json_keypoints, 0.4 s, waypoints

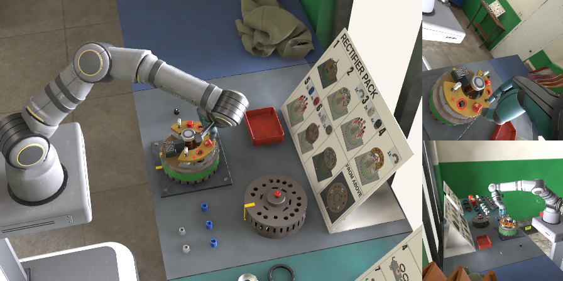R 495 -23 137, 5 2 -100, -24 97 0, 7, tips 13 25 104, 13 54 104, 5 37 61. Base. Camera 315 -1001 1279, 12 64 -76, 98 -21 -2
{"arm": {"points": [489.8, -25.3, 256.4, 498.7, -36.6, 136.5, 492.2, -9.9, 136.6], "thumb": [13.0, 25.0, 103.6], "index": [13.0, 53.6, 104.5], "middle": [5.5, 36.6, 61.1]}, "base": [0.0, 0.0, 0.000]}

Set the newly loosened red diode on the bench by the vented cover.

{"arm": {"points": [489.4, -25.1, 243.3, 498.6, -37.0, 123.4, 491.8, -9.2, 123.6], "thumb": [13.0, 24.5, 103.7], "index": [13.0, 54.4, 104.9], "middle": [5.4, 37.1, 62.0]}, "base": [0.0, -0.2, 0.000]}
